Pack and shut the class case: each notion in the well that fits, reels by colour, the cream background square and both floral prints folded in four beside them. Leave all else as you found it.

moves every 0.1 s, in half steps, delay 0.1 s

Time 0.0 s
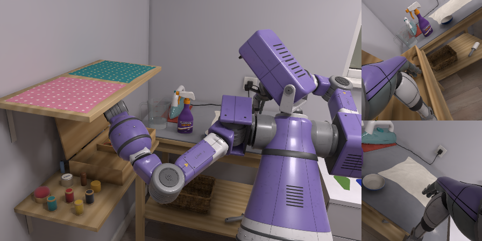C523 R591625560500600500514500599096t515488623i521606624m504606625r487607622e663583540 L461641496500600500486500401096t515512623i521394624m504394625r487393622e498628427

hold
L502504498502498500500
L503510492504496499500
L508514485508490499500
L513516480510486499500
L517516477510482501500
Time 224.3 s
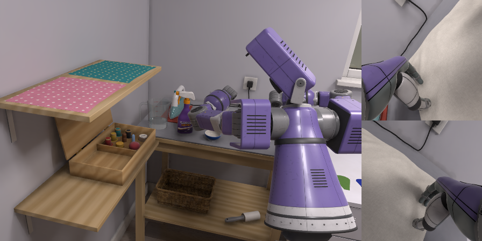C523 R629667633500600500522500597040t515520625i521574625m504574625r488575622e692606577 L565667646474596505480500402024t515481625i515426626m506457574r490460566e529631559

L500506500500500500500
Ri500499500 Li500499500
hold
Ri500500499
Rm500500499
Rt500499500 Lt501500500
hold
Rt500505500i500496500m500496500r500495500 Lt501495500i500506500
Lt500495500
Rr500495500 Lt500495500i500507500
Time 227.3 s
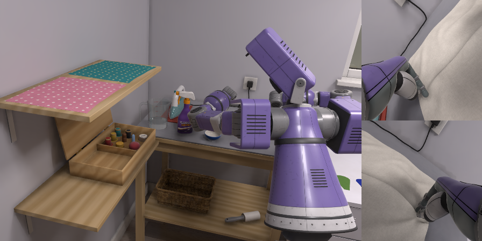C523 R629667633500600501523499597000t514541624i521546624m506550626r488546622e692606577 L565668646474596505480500402000t509446618i520468617m506456570r490460562e529632559

Li503515489m500500497r500499497
Li503513491
Li503514490m500500497r500499498
Lt508492497i501504497r500499499
hold
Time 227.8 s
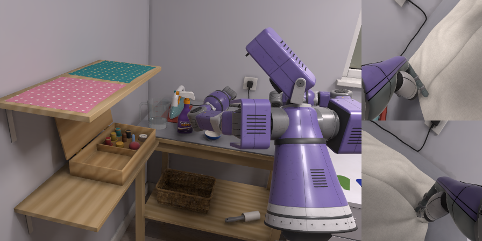C523 R629667633500600501523499597000t513542624i521547624m506550626r488546622e692606577 L565668646474596505480500402000t509445618i520466618m506454568r490459557e529632559

Lt508493498i501504498m500501498r500499501
Lt510480489i504516489r500499500
L500496500t509490495i502507496m500501500r500500502
L500492500t506513503i497483505m500500502r500501505
L502488502t503530506i496467507m500502505
L505486503i496465507m500501505r500501506
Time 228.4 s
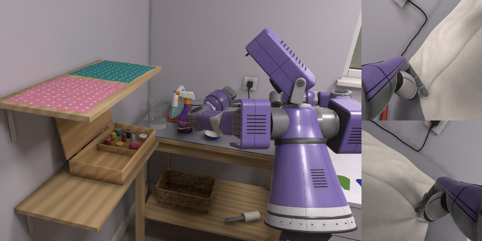C523 R629667633500600501523499597000t513542624i521547624m506550626r488546622e692606577 L565667646474596506480500402000t509447618i519464619m506455567r490458559e529631559

L507484503499496494500t504528505m500501505r500501504
L507484503498492488500t505515502i499484501m500500502r500501503
L503488504498490486500i499493500m500500502
L500492502498490484500
L498496500497490482500
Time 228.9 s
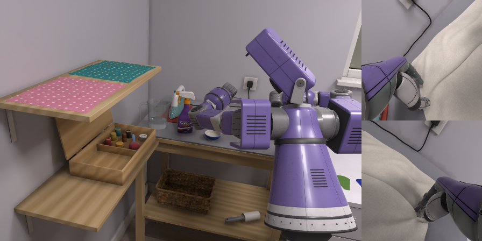C523 R629667633500600501523499597000t513542624i521547624m506550626r488546622e692606577 L566663646481598504484500401024t514480625i516427626m506456573r490460566e530630560

L496498501498490484500
L496498503498490486500
L498500502498492488500
L500502500499494490500
L500502500499496494500
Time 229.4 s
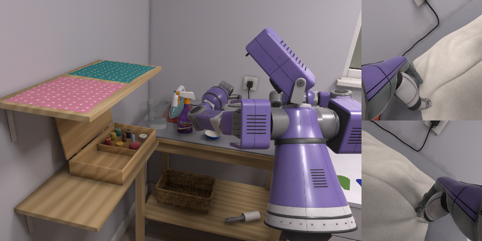C523 R629667633500600501523499597000t513542624i521547624m506550626r488546622e692606577 L566662646494600500493500400025t515481625i515425626m506456574r490460566e529631559

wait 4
L500500502
hold
hold
hold
Li500499500m500501501
Lt500506501i501492501m500501510r500501504
Lt500517501i501483501m499488533r499500523
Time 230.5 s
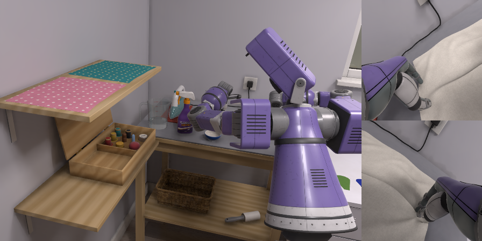C523 R629667633500600501523499597000t513542624i521547624m506550626r488546622e692606577 L567662646497600500495500400025t515481625i515425626m506456574r490460566e529631559

Lt500526499i503477500m498459547r498475549
Lt500525497i503481498m498446538r497448551
Li502488498m499454518r498436531
Li503492498m500472503r500460508
Lm500486500r500479498
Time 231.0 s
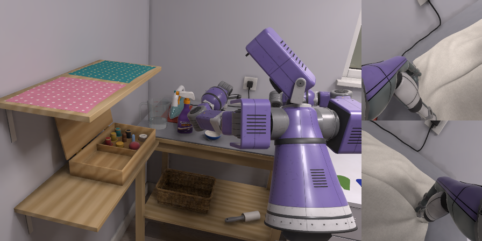C523 R629667633500600501523499597000t513542624i521547624m506550626r488546622e692606577 L567662646497600500495500400092t515510623i518399625m504407625r487415624e529631559

Lm500493500r500492498
hold
Lt500492502i500502501m500503500r500501500
Lt500487502i500507501m500509500r500508500
Lt500484501i500511501m500512500r500512500
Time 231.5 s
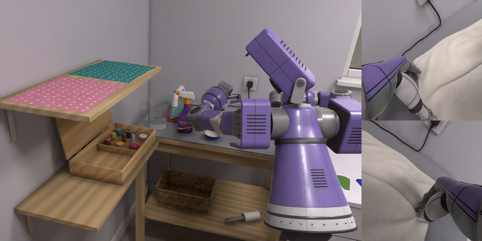C523 R629667633500600501523499597000t513542624i521547624m506550626r488546622e692606577 L567662646497600500495500400096t515511623i521395624m504394625r488394622e529631559

Lt500488500i500513500m500512500r500511500
Lt500490500i500511500m500512500r500511500
Lt500488500i500512500m500512500r500512500
Lt500493500i500512500m500512500r500512500
Lt500495500i500511500m500511500r500511500
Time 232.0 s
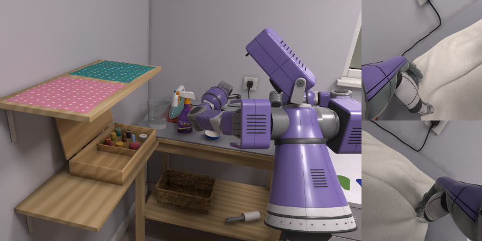C523 R629667633500600501523499597000t513542624i521547624m506550626r488546622e692606577 L567662646497600500495500400063t515491625i521413625m504413625r488412622e529631559

Lt500497500i500505500m500505500r500505500
Li500503500m500503500r500504500
Lt500497500
Lt500496500i500504500m500503500
Lt500499500i501500500m500501500
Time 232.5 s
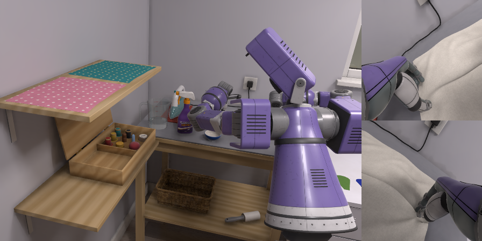C523 R629667633500600501523499597000t513542624i521547624m506550626r488546622e692606577 L567662646497600500495500400046t515484625i521423625m504423625r488423622e529631559

hold
hold
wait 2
L502506500
L502510500
L502512500
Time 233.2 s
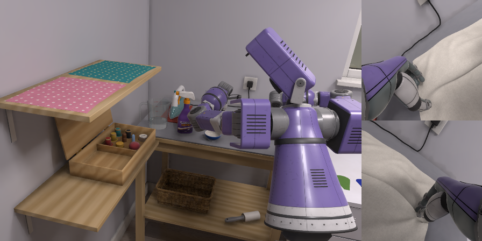C523 R629667633500600501523499597000t513542624i521547624m506550626r488546622e692606577 L567663646497600500495500400044t515483625i521423625m504424625r488423622e529632559

L500512500
L500514500500500502500
L500512500
L502508500
hold
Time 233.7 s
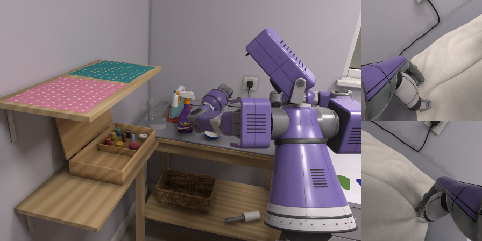C523 R629667633500600501523499597000t513542624i521547624m506550626r488546622e692606577 L567666646496600500495500400044t515483625i521423625m504424625r488423622e530633559

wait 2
L498502500
L498504500
L500506500
L500506502
L500506502
